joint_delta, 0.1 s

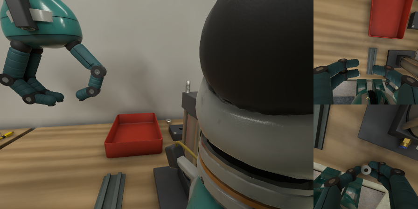R joints 107 41 -111 134 -102 56 0, 256 -82 19, 0 0 -100, 41 -91 0, 17, tips 0 -19 146, 12 16 147, -12 16 147. L joints 97 56 -74 108 -78 85 -16, 419 104 184, 2 -8 -100, 2 -100 8, 27, tips 0 22 129, 12 -21 131, -12 -21 130. Torso joints 488. Base. Head -9 17. Camera 200 -14 241, 94 -14 -30, -15 -99 0

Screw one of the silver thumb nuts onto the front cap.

R500500500500500500500483t500508497i500494498m500498498 Lt500500500i500500500m500500500 B500500500 E500500
